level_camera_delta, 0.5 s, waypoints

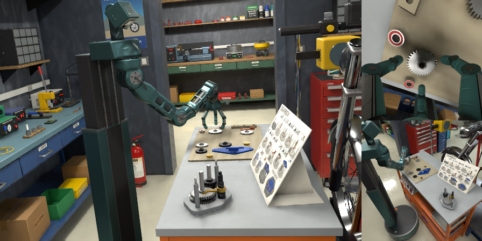R 148 580 2172, 0 100 0, -20 0 -98, 91, tips 0 -54 153, 47 27 152, -47 27 153. Base. Camera 633, -2 24 97, 100 9 0

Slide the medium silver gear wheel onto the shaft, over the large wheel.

R501530499500499500501t500501500i500500500m500501500 B500500500
